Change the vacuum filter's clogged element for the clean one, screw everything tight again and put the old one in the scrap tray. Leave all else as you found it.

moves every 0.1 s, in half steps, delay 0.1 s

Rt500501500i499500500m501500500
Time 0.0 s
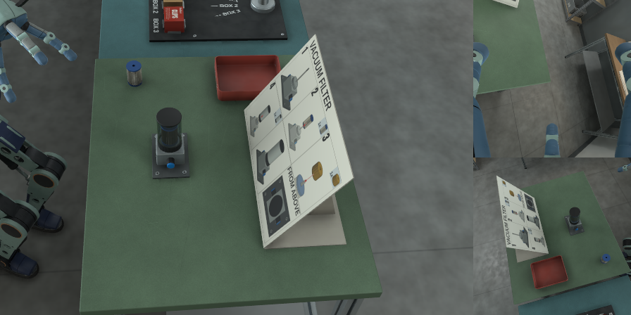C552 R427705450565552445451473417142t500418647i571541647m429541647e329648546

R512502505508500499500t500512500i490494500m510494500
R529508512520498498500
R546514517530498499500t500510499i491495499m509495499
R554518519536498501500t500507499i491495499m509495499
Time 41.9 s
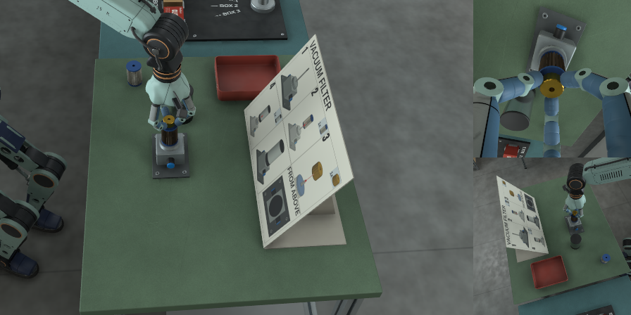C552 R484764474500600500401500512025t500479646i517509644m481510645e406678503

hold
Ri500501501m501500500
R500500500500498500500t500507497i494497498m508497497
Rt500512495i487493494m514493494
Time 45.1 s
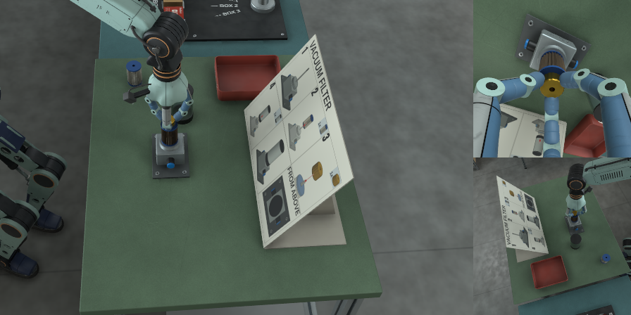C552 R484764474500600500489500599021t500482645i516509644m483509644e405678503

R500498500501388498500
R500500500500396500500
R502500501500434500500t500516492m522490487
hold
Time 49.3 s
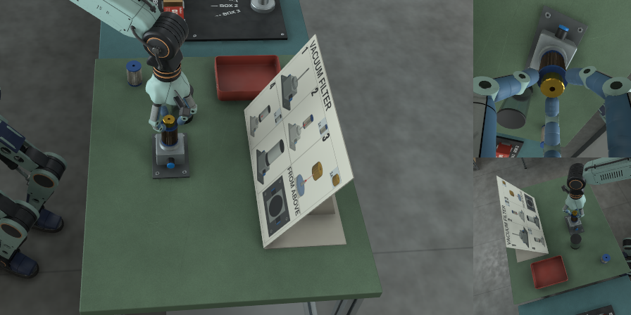C552 R484764475500600500400500509035t500474646i522513646m478513647e405678503

hold
hold
Rt500504500i496498500m504498500
R500500500500498500500
R500500500500496500500t500504500m505497500
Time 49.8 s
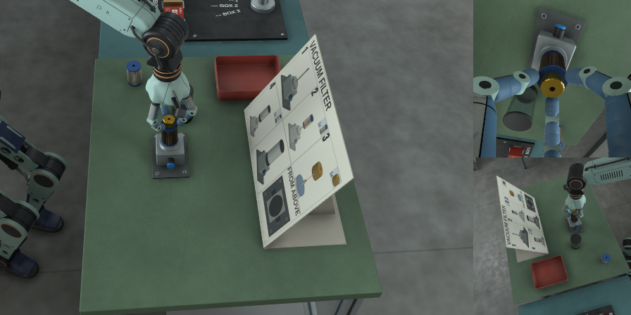C552 R484764475500600500401500514034t500475646i522513646m479512647e405678503

R500500500500490500500t500504500i496498500m505497500
R500500500500452500500t500504500i496498500m502499500
R500500500500412500500t500504500i496498500m500500499
R500500500500392500500t500506497i492494495m511494494
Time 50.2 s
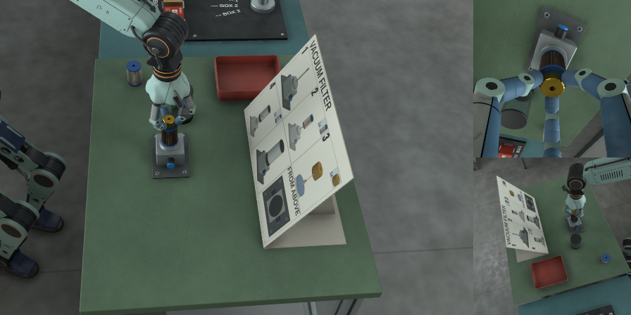C552 R484764475500600500400500497025t500480647i518511647m482510647e405678503

R500500500500388500500t500514493i483488489m522489488
R500500500500388500500t500520489i476484483m529485482
R500500500500392500500
R500500500501390498500m527486483
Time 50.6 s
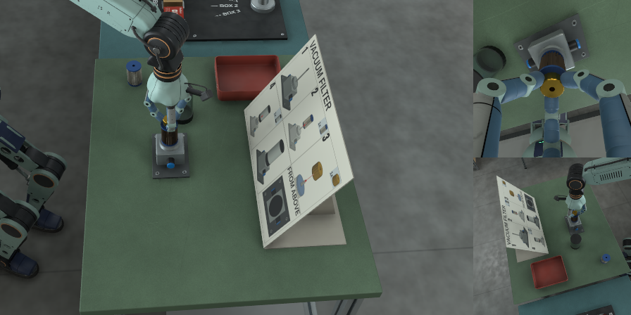C552 R484764475500600500434500425021t500482646i516510646m484509646e406678503

R500498500501390498500m526486483
R500498500500390500500
R500498500498390499500
R500498500501390498500
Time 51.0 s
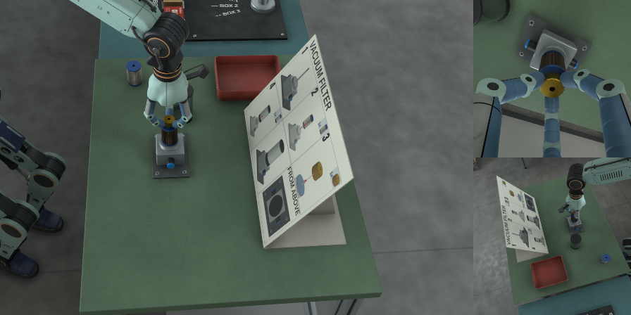C552 R484764475499600500511500401021t500482646i516510646m484509646e406678503

R500498500501388498500
R500498500500388500500
R500498500500388500500
R500500500500390500500
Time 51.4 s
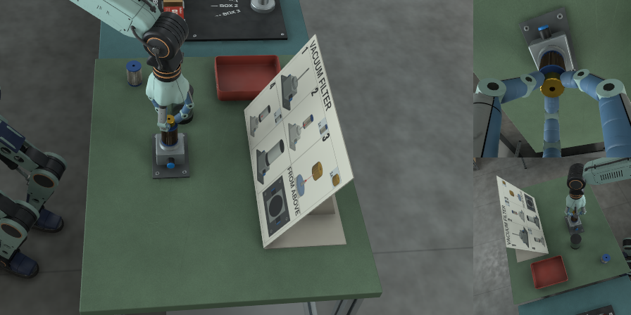C552 R484764475500600500582500442021t500482646i516510646m484509646e406678503

R500500500500388500500
R500498500500388500500
R500498500501388498500
R500498500501390498500
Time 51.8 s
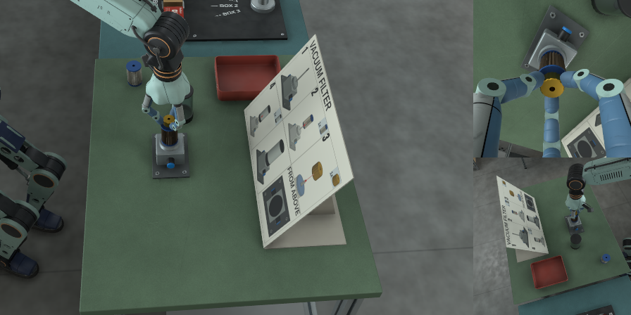C552 R484764474500600500598500522021t500482646i516510646m484509646e406678503

R500498500500390500500
R500500500500390500500
R500498500500390500500
R500498500500390500500
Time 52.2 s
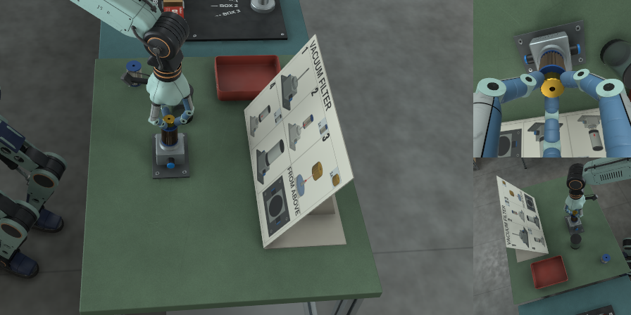C552 R484764475500600500550500587021t500482646i516510646m484509646e406678503

R500500500501390498500
R500498500501390498500
R500498500498388499500
R500500500498390499500
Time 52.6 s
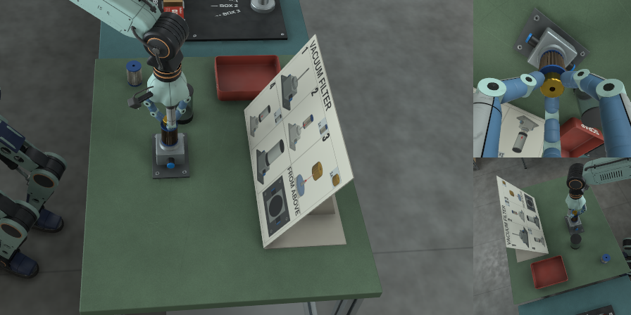C552 R484764475500600500469500595021t500482646i516510646m484509646e406678503

R500498500500398500500
R500498500500436500500m526487484
R500500500500478500500
Rt500517491i479486487m523488487
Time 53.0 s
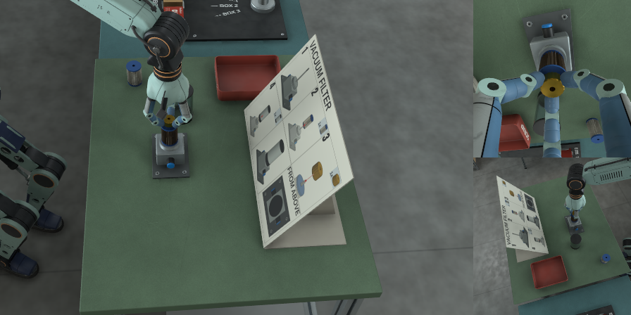C552 R484764475500600500416500553021t500482646i516510646m484509646e406678503

Rt500513493i484489490m518491490
Rt500510495i488491493m514493493
R500500500500502500500t500504499i495497498m505497498
Rt500499500i500501500m499500500
R500500500500502500500t500497500i502502500m498501500
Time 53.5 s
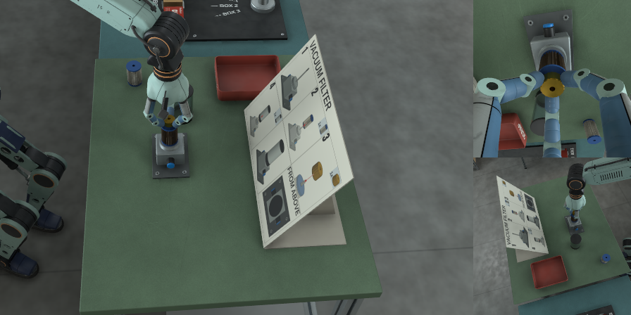C552 R484764475500600500415500552022t500481646i517510646m484509646e406678503

R500500500500510500500t500497500i503502500m497502500
R500500500500548500500
R500500500500588500500t500499500m498501500
R500500500500606500500t500498500m498501500
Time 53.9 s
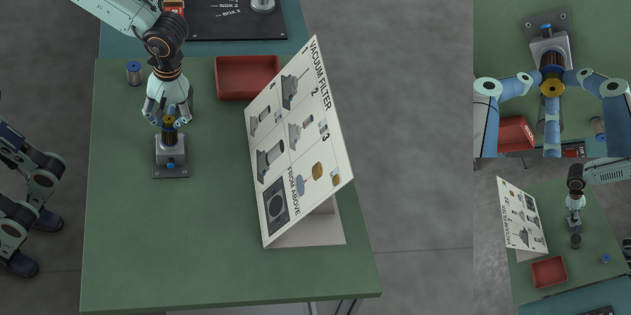C552 R484764475500600500425500566029t500478646i520512646m481511647e405678503

R500500500500612500500i501500500
R500500500500612500500
R500500500502608501500i501500500
R500500500502612501500t500499500
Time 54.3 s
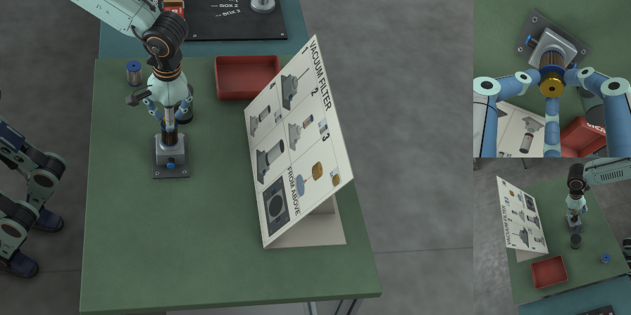C552 R484764475500600500496500600032t500476646i521512646m479512647e405677503

R501500498499612502500
R500500500499610502500
R500500500500610500500
R500500500500610500500
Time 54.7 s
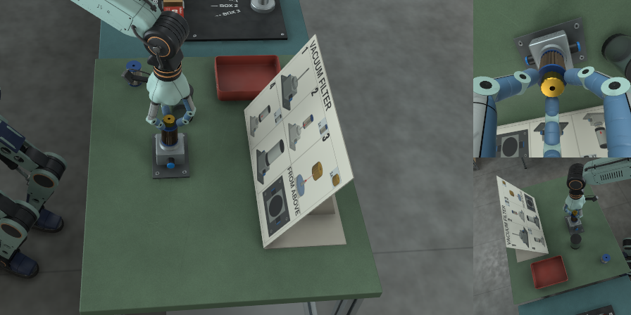C552 R484764475500600500572500569033t500475646i521512646m479512647e406678503

R500500500500610500500
R500500500500610500500
R500500500500610500500
R500500500502610501500
